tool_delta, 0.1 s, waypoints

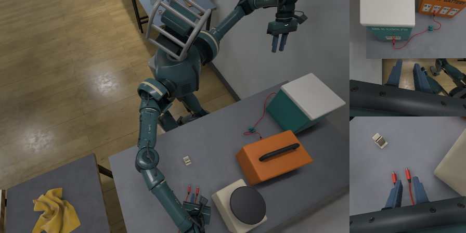R 45 870 56, 12 79 61, 98 0 -19, 25. L 451 605 678, 9 91 -41, -98 0 -20, 26. Base. Camera 1745, -6 88 48, 100 6 0

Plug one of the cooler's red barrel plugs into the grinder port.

R496500500502500497500 L499501500500500500500 B500500500
